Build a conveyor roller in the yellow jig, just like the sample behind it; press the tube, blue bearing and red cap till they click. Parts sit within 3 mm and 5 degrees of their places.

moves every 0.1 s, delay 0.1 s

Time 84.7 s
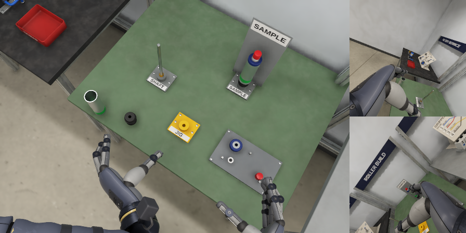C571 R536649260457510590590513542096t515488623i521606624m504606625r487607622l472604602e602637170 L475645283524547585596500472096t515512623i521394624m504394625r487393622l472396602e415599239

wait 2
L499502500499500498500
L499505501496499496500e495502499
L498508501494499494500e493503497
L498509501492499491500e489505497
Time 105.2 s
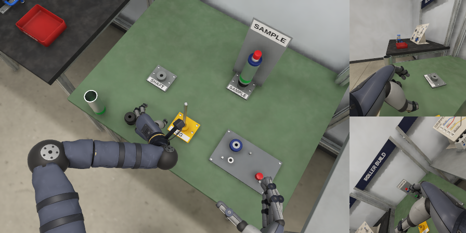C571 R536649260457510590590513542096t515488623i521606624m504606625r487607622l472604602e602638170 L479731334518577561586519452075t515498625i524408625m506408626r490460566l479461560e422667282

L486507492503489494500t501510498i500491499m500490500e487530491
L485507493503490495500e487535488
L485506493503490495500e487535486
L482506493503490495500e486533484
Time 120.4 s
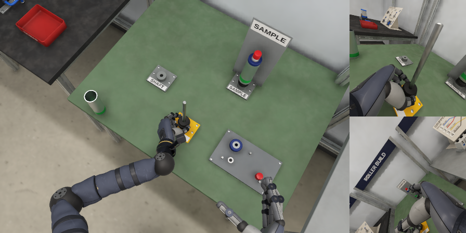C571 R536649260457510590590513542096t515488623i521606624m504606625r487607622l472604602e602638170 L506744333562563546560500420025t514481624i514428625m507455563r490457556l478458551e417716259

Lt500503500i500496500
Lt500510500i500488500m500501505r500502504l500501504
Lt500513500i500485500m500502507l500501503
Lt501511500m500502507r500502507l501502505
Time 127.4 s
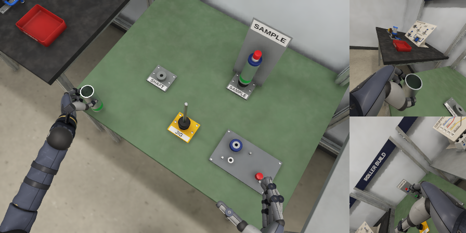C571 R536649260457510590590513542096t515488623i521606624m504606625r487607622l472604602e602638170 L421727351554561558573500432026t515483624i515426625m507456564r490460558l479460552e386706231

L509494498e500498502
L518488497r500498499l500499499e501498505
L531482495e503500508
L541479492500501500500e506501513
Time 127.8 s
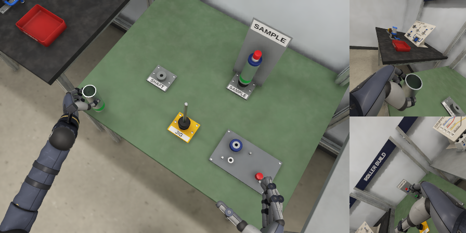C571 R535649260457510590590513542096t515488623i521606624m504606625r487607622l472604602e602637170 L425725351554561558573500432027t515483624i515426625m507455563r490458557l478459551e386705232

L548476492e507498518
L550475494500501500500e508494524
L551474495500502500500e509489529
L551474495500502500500e509483532
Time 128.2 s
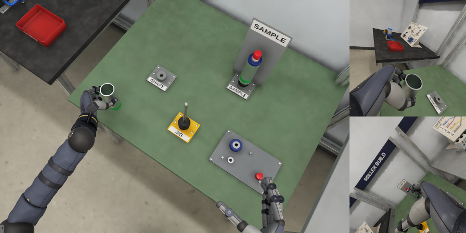C571 R536649260457510590590513542096t515488623i521606624m504606625r487607622l472604602e602637170 L444715348555561557573500431027t515483624i515426625m507455563r490457556l478458551e389705239

L550472495500502500500e510477535
L548469495500503500500e511469537
L547468495500503500500e511461537
L544467495500503500500e512453535
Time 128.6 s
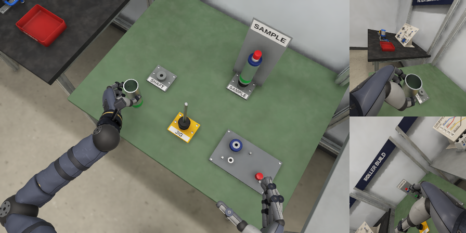C571 R536649260457510590590513542096t515488623i521606624m504606625r487607622l472604602e602638170 L468702345556561556570500429027t515483624i515426625m507455563r490457556l478458551e395690258

L535469495500503500500e512460527
L526471496500503500500e515488518
L523472497499504499500e523516515
L524466495499506499500e528523515
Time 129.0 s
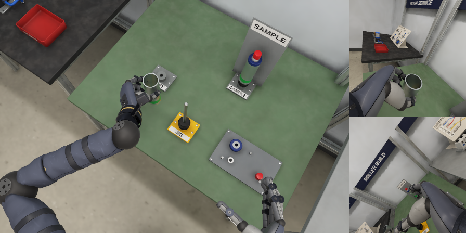C571 R536649260457510590590513542096t515488623i521606624m504606625r487607622l472604602e602638170 L481690344558561554568501427027t515483624i515426625m507455563r490457556l478458551e399681266

L524460491500507500500e527513516
L527462486501508500500
L530470483501508500500
L532482484500507500500
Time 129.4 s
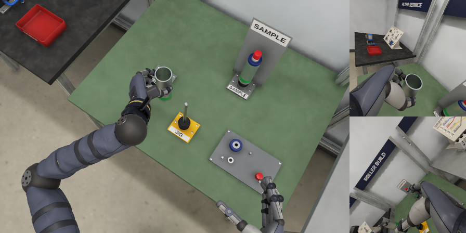C571 R536649260457510590590513542096t515488623i521606624m504606625r487607622l472604602e602638170 L491676340563561548561500421027t515483624i515426625m507455563r490457556l478458551e411687273

L532494486500506499500
L526503489500504499500
L518508493
L509517495500501500500
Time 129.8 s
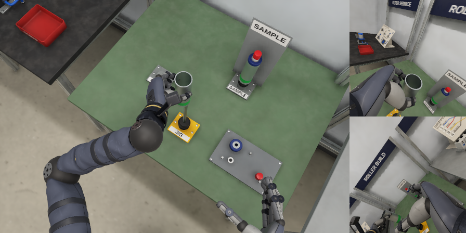C571 R536649260457510590590513542096t515488623i521606624m504606625r487607622l472604602e602638170 L504672334567561542554500416027t515483624i515426625m507455563r490457556l478458551e422691277

L501528497e487507492
L498540499e479509487
L497549501e480512485
L499554502e483514484
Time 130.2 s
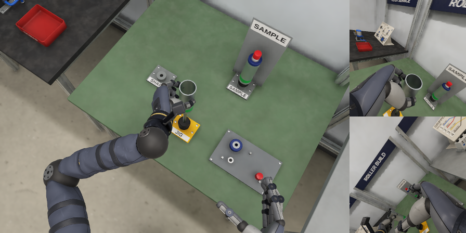C571 R536649260457510590590513542096t515488623i521606624m504606625r487607622l472604602e602638170 L506686332567561542553500415027t515483624i515426625m507455563r490457556l478458551e417696273

L500554502e486515485
L501547500e492514488
L501540499e495513490
L501528499
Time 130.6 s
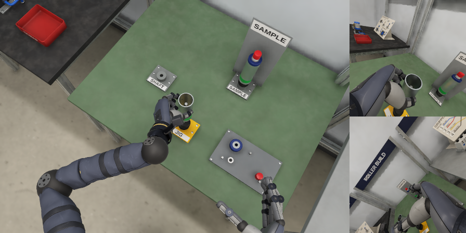C571 R536649260457510590590513542096t515488623i521606624m504606625r487607622l472604602e602638170 L506708333567561542553500415027t515483624i515426625m507455563r490457556l478458551e413702267

L501519499
L500509499
hold
hold
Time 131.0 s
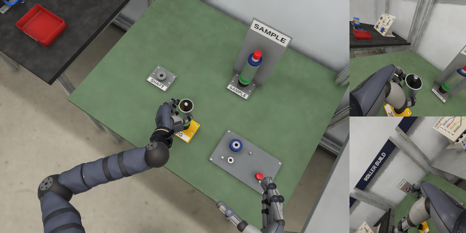C571 R536649260457510590590513542096t515488623i521606624m504606625r487607622l472604602e602638170 L507715333567561542553500415027t515483624i515426625m507455563r490457556l478458551e413704266

hold
hold
hold
hold
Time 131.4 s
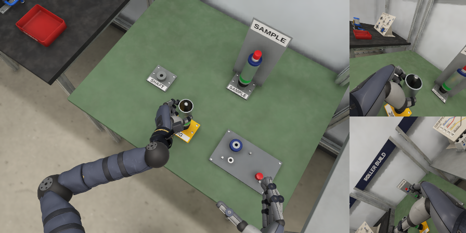C571 R536649260457510590590513542096t515488623i521606624m504606625r487607622l472604602e602638170 L506715333567561542553500415027t515483624i515426625m507455563r490457556l478458551e413704266

L500500499
L499501498
L499503498
L499503499
L500504499t504478495
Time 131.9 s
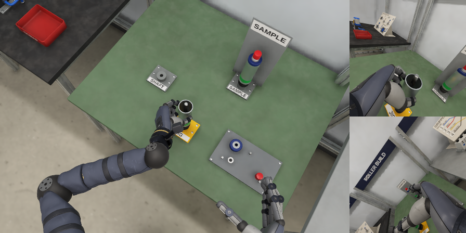C571 R536649260457510590590513542096t515488623i521606624m504606625r487607622l472604602e602638170 L506716332567561542553500415027t515483624i515426625m507455563r490457556l478458551e413704266

L501505500
L501505500
L500505499
hold
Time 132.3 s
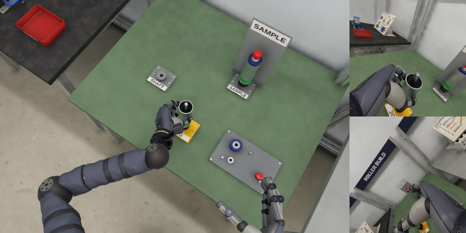C571 R536649260457510590590513542096t515488623i521606624m504606625r487607622l472604602e602638170 L506718333567561542553500415027t516482624i515426625m507455563r490457556l478458551e413705265

hold
hold
L500502500t502473494i503528492
L500505500t502472493i504529491
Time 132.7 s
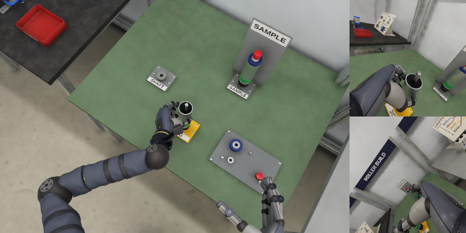C571 R536649260457510590590513542096t515488623i521606624m504606625r487607622l472604602e602638170 L506719332567561542553500415027t516482624i515426625m507455563r490457556l478458551e413705265

L500507500
L499506499t503471492
L499506499
L499507500
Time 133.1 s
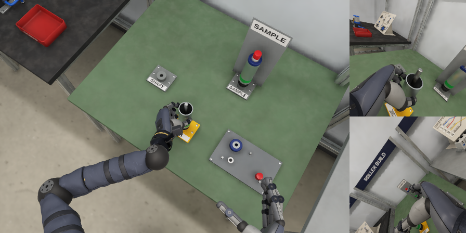C571 R536649259457510590590513542096t515488623i521606624m504606625r487607622l472604602e602638170 L506721332567561542553500415026t516482624i517427626m507455563r490457556l478458551e413706264

L500507501
L500505501
L500501500
L499496500
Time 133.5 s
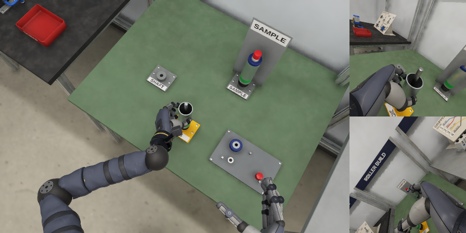C571 R536649259457510590590513542096t515488623i521606624m504606625r487607622l472604602e602638170 L506721332567561542553500415026t517482624i517427626m507455563r490457556l478458551e412706264

L500492500e499494504
L501490500
L500492499
L500496499
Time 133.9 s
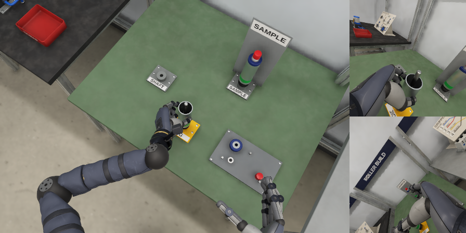C571 R536649260457510590590513542096t515488623i521606624m504606625r487607622l472604602e602638170 L506719332567561542553500415026t516482624i516427626m507455563r490457556l478458551e412705265

hold
hold
L500503500
L501507500
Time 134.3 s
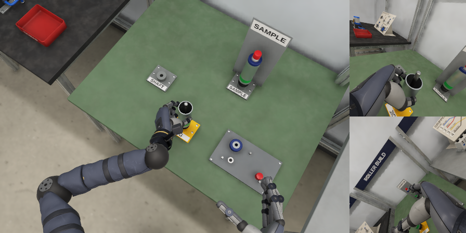C571 R536649260457510590590513542096t515488623i521606624m504606625r487607622l472604602e602638170 L506718332567561542553500415026t516482624i516427626m507455563r490457556l478458551e412704265

L500506499
L500503499t502478495i502522494
Lt500493499i500508499
Lt500501500i500499500
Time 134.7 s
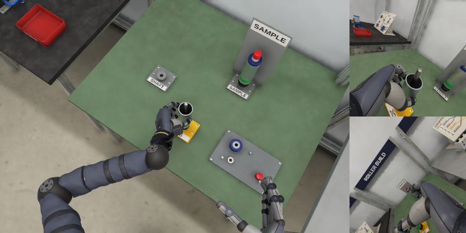C571 R536649260457510590590513542096t515488623i521606624m504606625r487607622l472604602e602638170 L506721332567561542553500415027t515482624i516426626m507455563r490457556l478458551e413705264

Lt500502500i500498500
Lt501503500i501497500
Lt501503500i501496500
Lt500510500i500489500m500501505r500500503l500502504
Lt500512500i499486500m500501506r500501504l500501503
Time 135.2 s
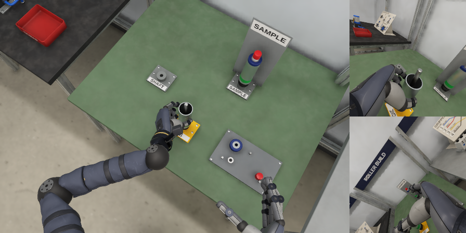C571 R536649260457510590590513542096t515488623i521606624m504606625r487607622l472604602e602638170 L506721332567561542553500415034t516487624i517421626m507455563r490457556l478458551e413705264

Lm500500506r500502507l501502505
Lt500505500m500500506
Lm500500505r500500503l500500502
Lt499500500i499500500r500500502l500500502
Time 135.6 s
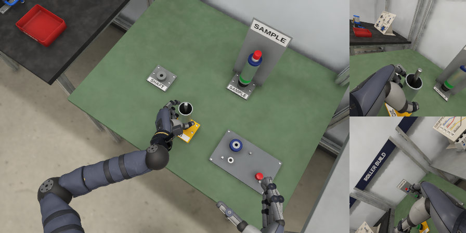C571 R536649260457510590590513542096t515488623i521606624m504606625r487607622l472604602e602638170 L506721332567561542553500415050t516498624i516409626m507456570r490459563l479461556e413705264

Lm500500502r500500502
hold
Ll500500502
L499500498r500501501
L495499491
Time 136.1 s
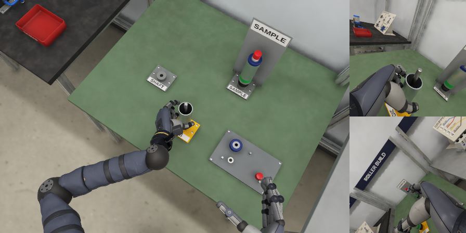C571 R536649260457510590590513542096t515488623i521606624m504606625r487607622l472604602e602638170 L506721332567561542553500415051t515498624i515409626m507456574r490459565l478461559e413705264

L491498482l501500501
L491500470500501500500
L495504460500502501500i500499500e485494492
L504510457t500495500i500503500m500500499r500500499l500500499e495505493
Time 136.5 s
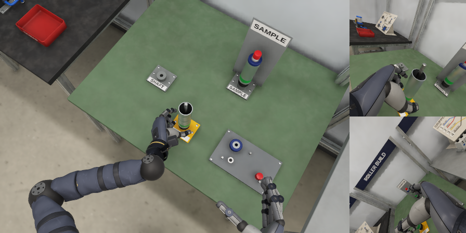C571 R536649260457510590590513542096t515488623i521606624m504606625r487607622l472604602e602638170 L503721323567561541552500415051t515498624i515409626m507456574r490460566l479461560e408703262

L515515461499502501500t500498500i500502500m499500500r500499500l500501500e509519493
L528518470499502501500t500495500i500504500l500500499e525532494
L538519480499502501500t501500500i500501500m500500501r500500501l500500501e537536497
L544520488499502501500t500496500i500503500m501500500r500500499l500500499e544534499
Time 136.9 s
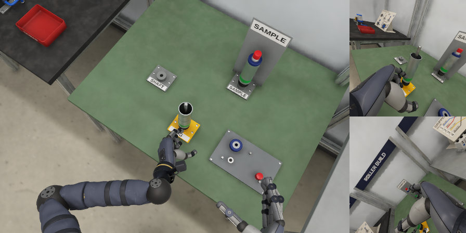C571 R536649260457510590590513542096t515488623i521606624m504606625r487607622l472604602e602638170 L511727308568563539550500414045t515494624i515412626m506456574r490459566l479461559e411710259

L547520494499503502500t500499500i500499500r500501500l500500501e546529499
L547519497t500501500i500499500e546523498
L544518499500502501500t500502500m499500500e542517498
L537518500500502501500
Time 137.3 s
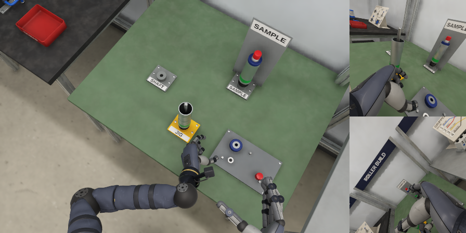C571 R536649260457510590590513542096t515488623i521606624m504606625r487607622l472604602e602637170 L531736305567564536548500412045t515494624i515412626m507456574r490460566l478461560e430723259

L528517501
L519514502500501500500
L513510503r500499500
L507505502
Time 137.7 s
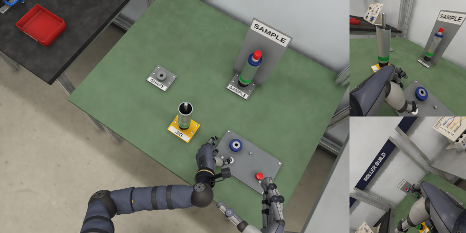C571 R536649260457510590590513542096t515488623i521606624m504606625r487607622l472604602e602638170 L542743306567565535546500411046t515494624i515411626m506456574r490460566l478461560e443728257

hold
hold
hold
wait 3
L507508504
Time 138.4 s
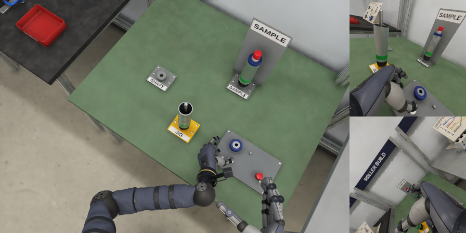C571 R536649260457510590590513542096t515488623i521606624m504606625r487607622l472604602e602638170 L543743306568565535546500411046t515494624i515411626m506456574r490459566l478461560e444728257

L514516508
L519520511
L520521512e519501501
L518518511
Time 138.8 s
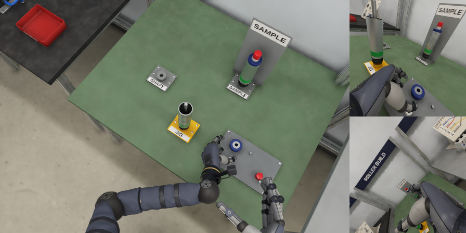C571 R536649260457510590590513542096t515488623i521606624m504606625r487607622l472604602e602638170 L549750310567565535546500411046t515494624i515411626m506456574r490459566l478461560e451729256

L515514508
L510509505
L507506503t500496500i500502500
Lt500488500i500510500
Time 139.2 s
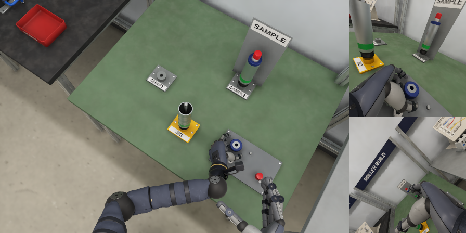C571 R536649260457510590590513542096t515488623i521606624m504606625r487607622l472604602e602638170 L555755313567565535546500411046t515494624i515411626m506456574r490459566l478461560e455729256

L502501501i500510500
Lt500489500i500510500
Lt500491500i500511500
Lt500493500i500506500
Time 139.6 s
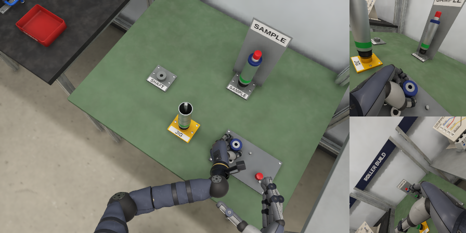C571 R536649260457510590590513542096t515488623i521606624m504606625r487607622l472604602e602638170 L556756313568565535546500411028t515482625i515422626m506456574r490459566l478461560e457729256

Lt500500499l501500499
Lt501492498i502511497m501500498r500500498l501500497
L500499500t501485497i502518496m501500497r500500497
L499494499t502482497i502517496m500500497r500500497l501500497
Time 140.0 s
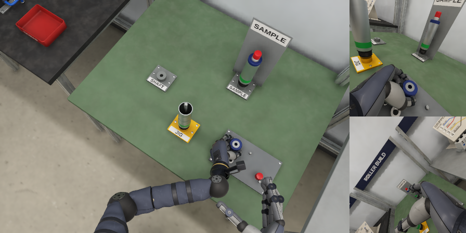C571 R536649260457510590590513542096t515488623i521606624m504606625r487607622l472604602e602638170 L556756313568565535546500411027t515483624i515425626m506456573r490459566l479461559e457729256

L499488499t502480496i502518496m500500497r500500497l501500497
L500483499t502480496m500500497r500500497
L500479499m500500497r500500497l500500498
L500481499i502519496m500500497r500500497l500500498
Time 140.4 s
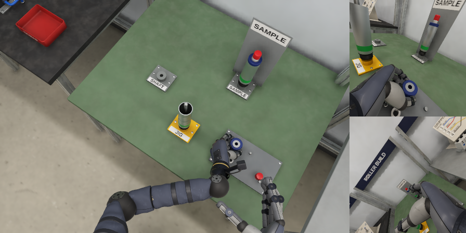C571 R536649260457510590590513542096t515488623i521606624m504606625r487607622l472604602e602638170 L556752313568565535546500411026t515482624i515426625m506456569r490460562l480461555e457729256

L500486500e500495506
L500492500m500500497r500499497l500499498
hold
hold
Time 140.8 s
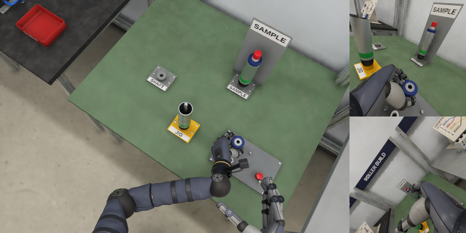C571 R536649260457510590590513542096t515488623i521606624m504606625r487607622l472604602e602638170 L556746313568565535546500411026t515482624i515426625m506456566r491460558l479460553e457727258

Lm500499498r499499499l500499499
L499499500
L495493503
L489484505r500499499l500499499
L482473506
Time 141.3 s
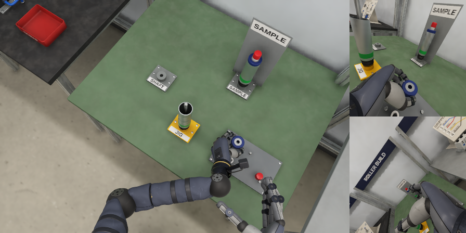C571 R536649260457510590590513542096t515488623i521606624m504606625r487607622l472604602e602638170 L554744314567565535546500411026t515482624i515426625m506455563r490458557l478459551e455726259

L478464506
L478457506e484485515
L479453505e487482517
L479451505e489482516
